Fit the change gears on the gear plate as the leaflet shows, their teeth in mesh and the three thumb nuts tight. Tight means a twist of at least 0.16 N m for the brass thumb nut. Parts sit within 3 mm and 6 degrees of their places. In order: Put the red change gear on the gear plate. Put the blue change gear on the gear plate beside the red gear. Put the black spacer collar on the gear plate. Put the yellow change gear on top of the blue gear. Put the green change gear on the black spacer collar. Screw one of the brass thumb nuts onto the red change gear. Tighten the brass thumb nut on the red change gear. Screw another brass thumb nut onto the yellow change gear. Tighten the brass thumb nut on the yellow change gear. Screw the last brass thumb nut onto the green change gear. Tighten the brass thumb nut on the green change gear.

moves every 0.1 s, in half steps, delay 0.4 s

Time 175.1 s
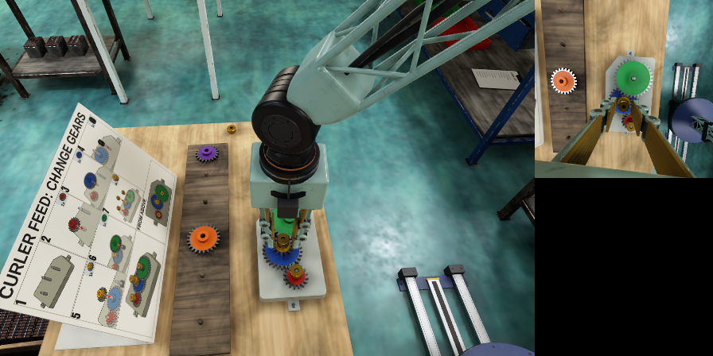C551 R508655341498600499600502502037e585485310

R500498500500420500500
R500498500500418500500
R500500500501418498500
R500502500501420498500
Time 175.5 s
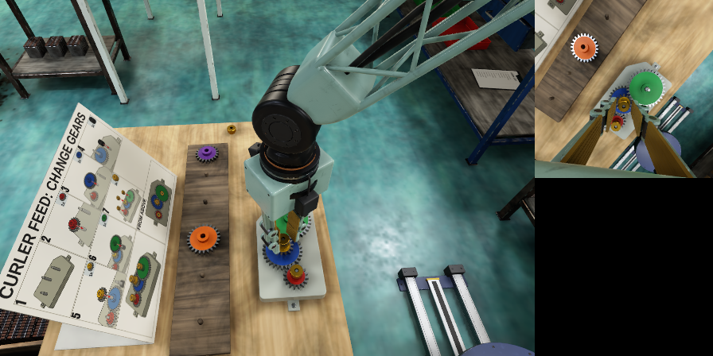C551 R508655340499600498580502560037e585485310

R500502500500420500500
R502500501500418500500
R500500500500418500500
R498500499500420500500
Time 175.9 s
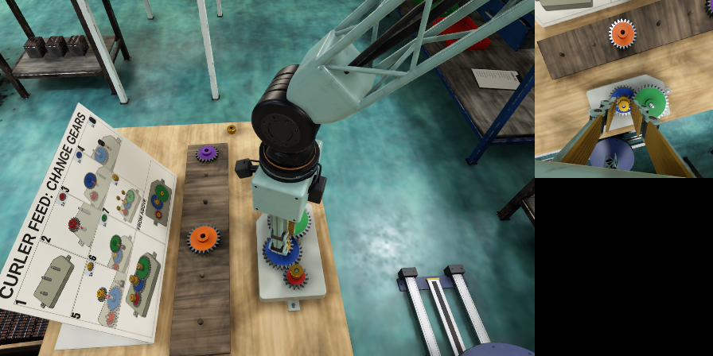C551 R508655340501600498530501595037e585485310

R500500500500420500500
R500500500500418500500
R500498500500418500500
R500498500500420500500
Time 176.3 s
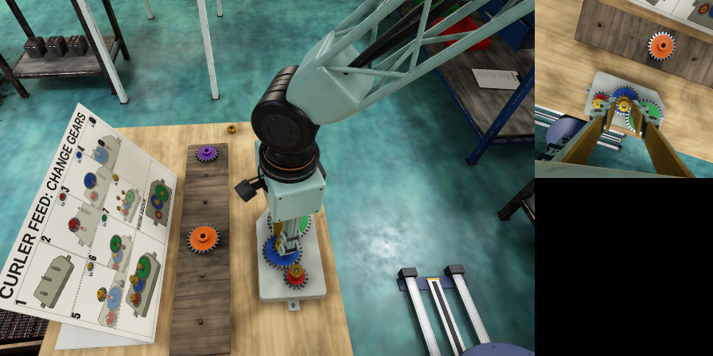C551 R508655340502600499469501595037e584485310

R500500500500420500500
R500502500500418500500
R500500500500418500500
R500500500500418500500
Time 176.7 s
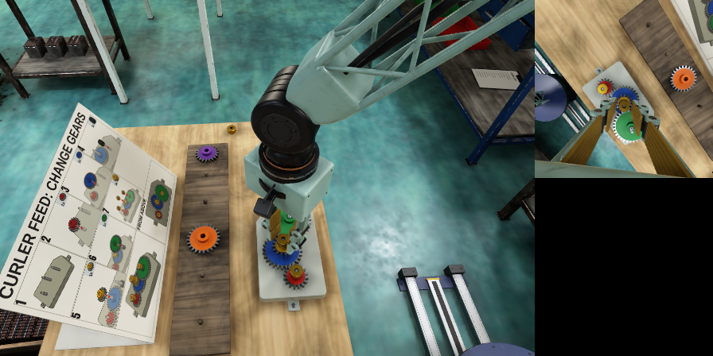C551 R509655340502600500424502565037e584485309

R500500500500420500500
R500500500500420500500
R500500500500420500500
R500500500500420500500
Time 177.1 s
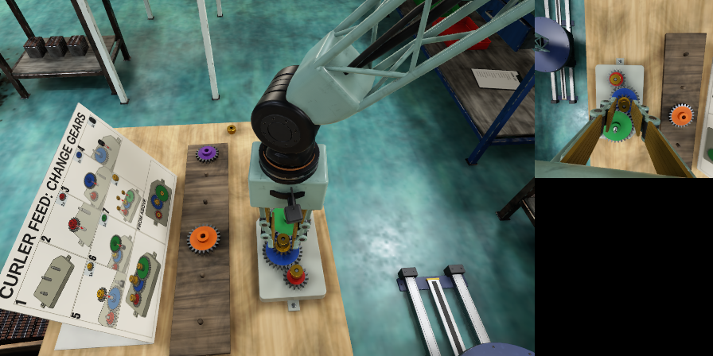C551 R509655340502600502400502508037e584485309

R500500500500432500500
R500500500500446500500
R500500500500470500500
hold
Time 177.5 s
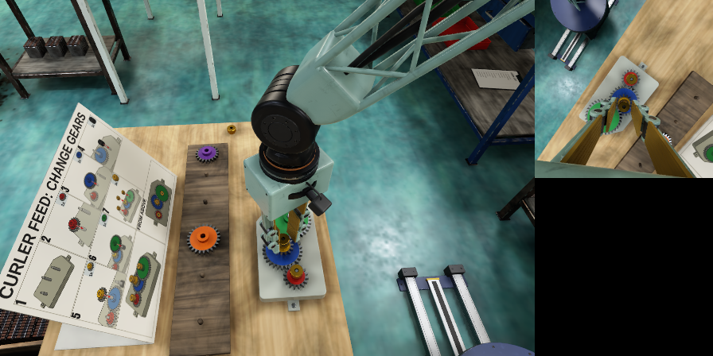C551 R509655340500600502418502443037e584485309

hold
R500500500500500500485
hold
hold
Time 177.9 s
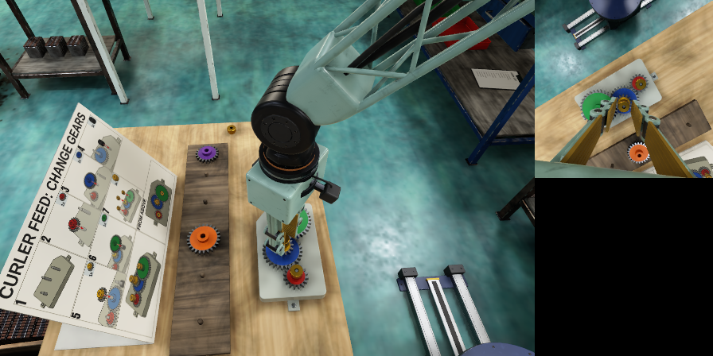C551 R509655340500600502441502419037e584485309

hold
hold
hold
R500500500500502500496
hold
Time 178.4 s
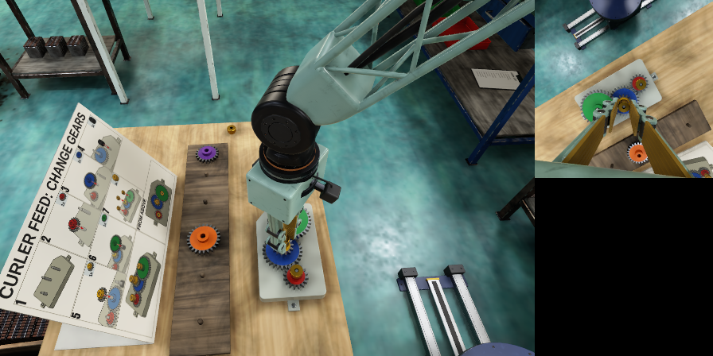C551 R509655340500600502441502419025e584485309

R500500500500500500500
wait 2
R500500500500522500500
R500500500500544500500
R500500500500564500500
R500498500500576500500
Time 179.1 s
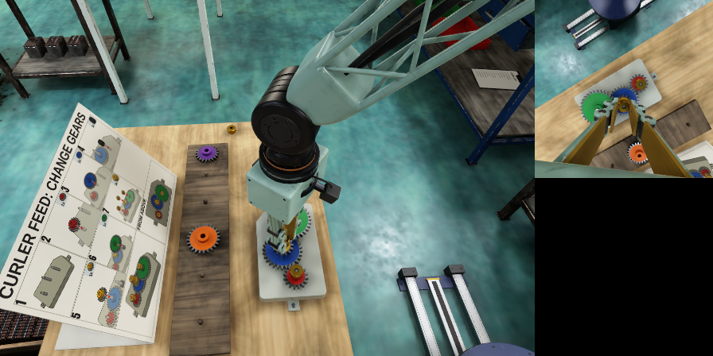C551 R509655340500600502441502419025e584485309

R502500501500580500500
R502500501500580500500
R502500501500582500500
R502500501500582500500
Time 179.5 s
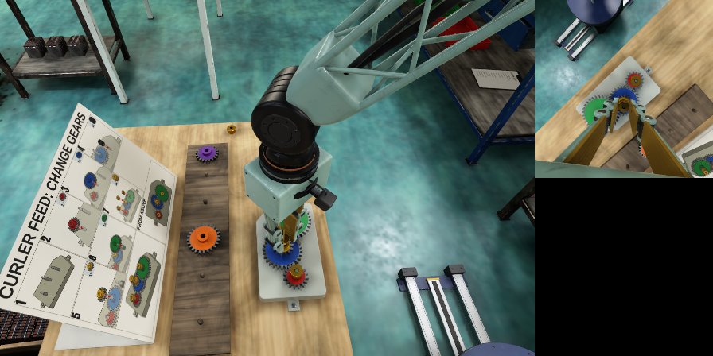C551 R509655340500600502420502440025e584485309

R502500501500582500500
R502500501500582500500
R502500501500582500500
R502500501500582500500
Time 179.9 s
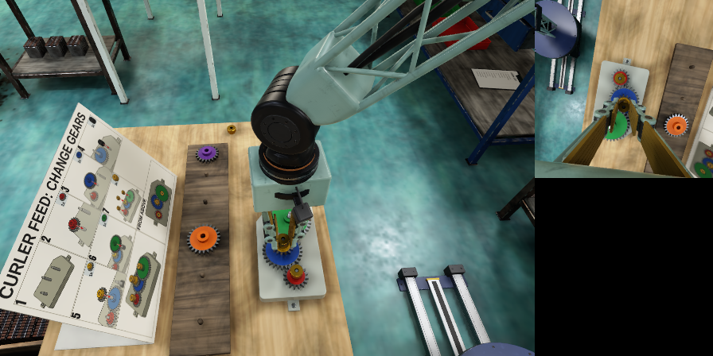C551 R509655340501600502400501498025e584485309

R502500501500580500500
R502500501500580500500
R502500501500582500500
R502500501500582500500
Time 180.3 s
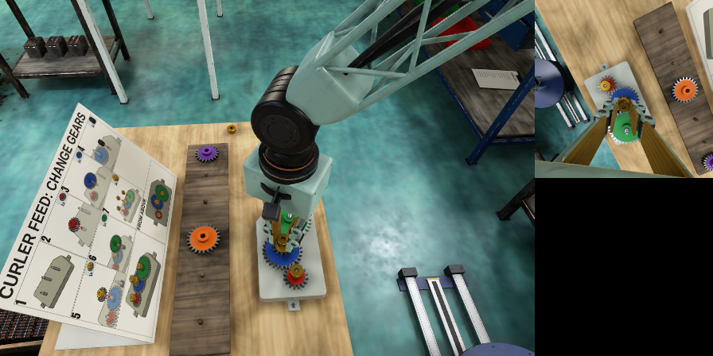C551 R509655340502600500418501557025e584485310

R503500500500582500500
R503500500500582500500
R503500500498580499500
R503500500500580497500
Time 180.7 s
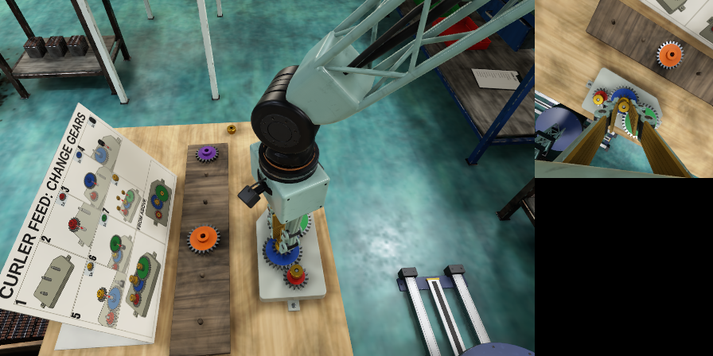C551 R508655340502600499466501594025e584485310

R503500500500582497500
R503500500500582500500
R503500500500582500500
R503500500500582500500
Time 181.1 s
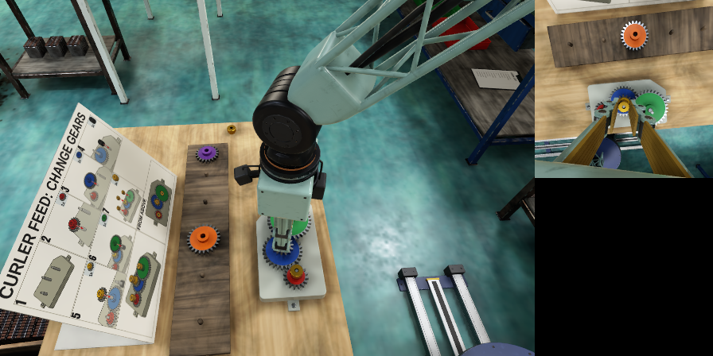C551 R508655340500600498520501598025e585485310

R501500498498580499500
R501500498500580500500
R501500498500582500500
R500500500500582500500
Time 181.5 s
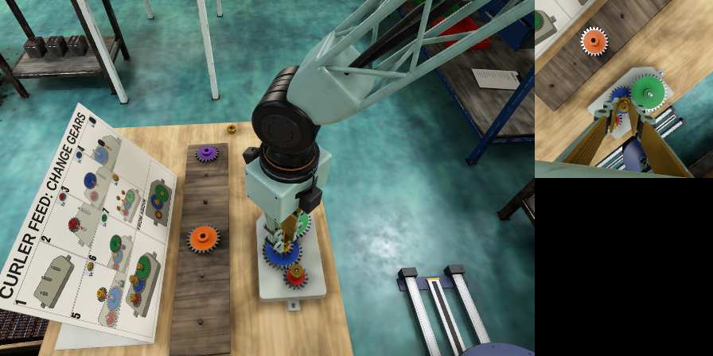C551 R508655340499600498578502562025e584485310

R500500500497582500500
R500500500497580500500
R500500500500580500500
R500500500501582498500
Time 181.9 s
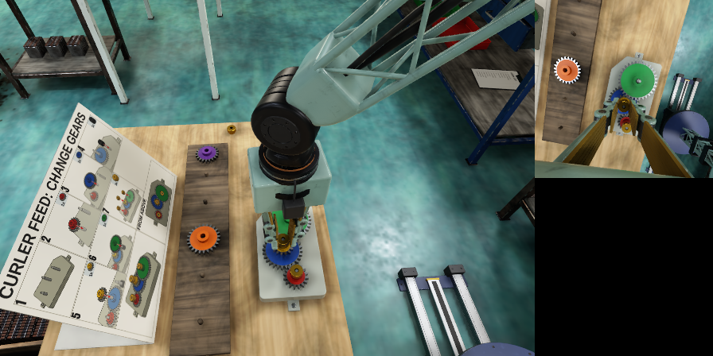C551 R508655341499600499599502513025e584485309

R500500500500582500500
R500500500499582502500
R500500500499582502500
R500500500501582498500
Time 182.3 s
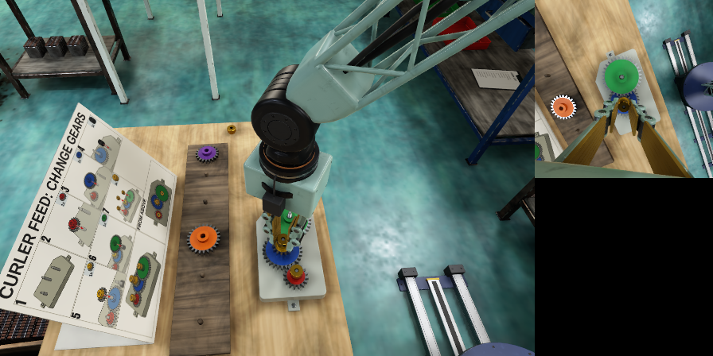C551 R508655341498600499584501446025e584486310

R500500500501578498500
R500500500500568500500
R500500500500554503500
R500500500500530500500
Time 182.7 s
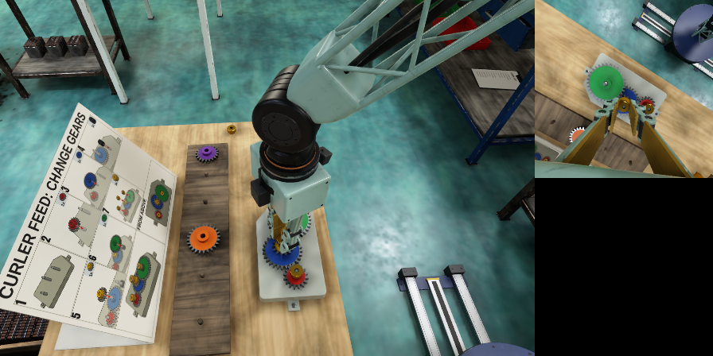C551 R509655341498600500537501407025e584485310

hold
hold
R500500500500500503500
hold
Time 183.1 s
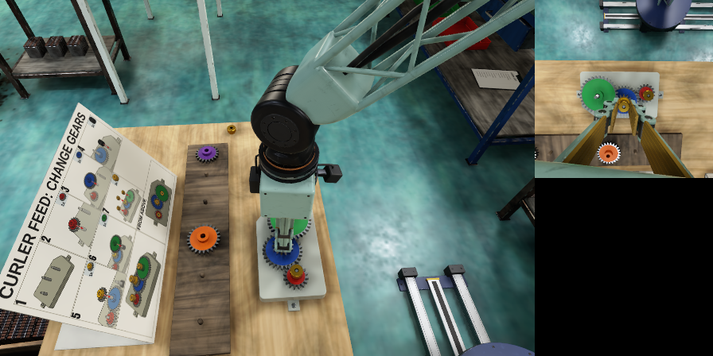C551 R509656341499600501491501400025e584485310

hold
R500500500500500497514
R500500500501500498512
hold
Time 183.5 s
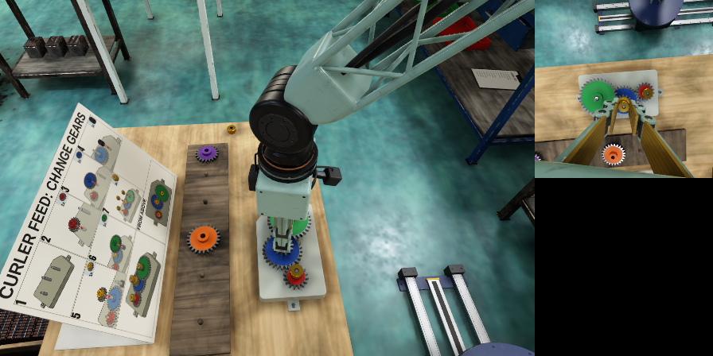C551 R509656341499600502482501402025e584485310

hold
hold
hold
hold
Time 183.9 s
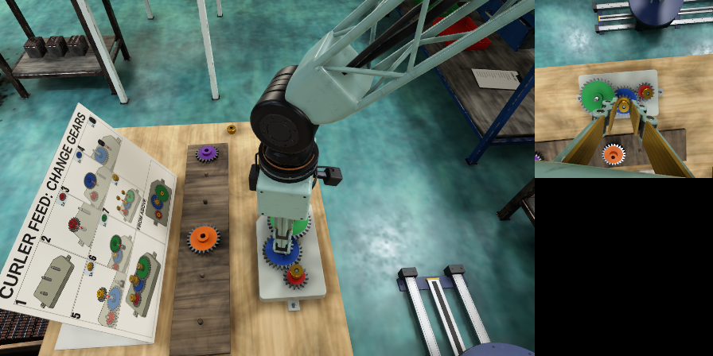C551 R509655341499600502482502402037e584486310

hold
R500500500500480500500
R500500500500456500500
R500500500500438500500
R500500500500426500500
R500500500500420500500
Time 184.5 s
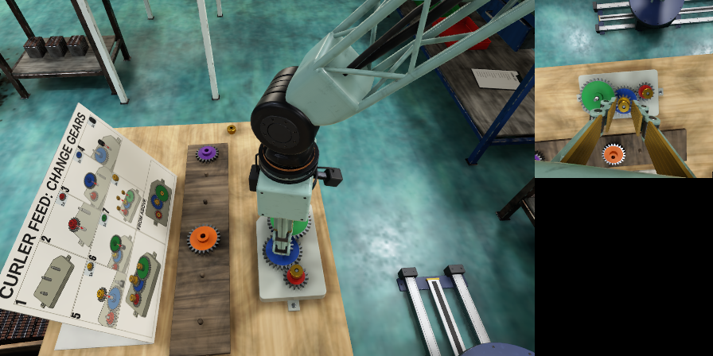C551 R509656341499600502482502402037e584485310

R500500500500420500500
R500500500500422500500
R500500500500420500500
R500500500498420499500
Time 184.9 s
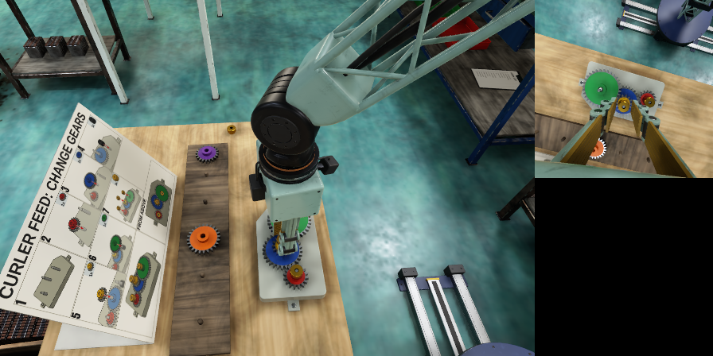C551 R509656341498600501525502403037e584485309

R500500500498420499500
R500500500500420500500
R500500500500420500500
R500500500500420500500
